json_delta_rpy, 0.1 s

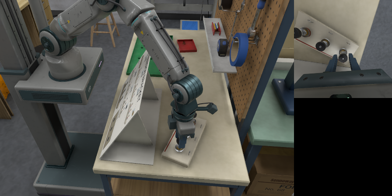R 563 -328 898, 0 0 -100, 24 -97 0, 34. Base. Camera 504 -848 1546, -8 74 -66, 100 9 -1

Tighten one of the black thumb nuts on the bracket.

{"arm": {"position": {"x": 0.0, "y": 0.0, "z": -0.3}, "rotation": {"roll": 0.0, "pitch": 0.0, "yaw": 12.2}}}
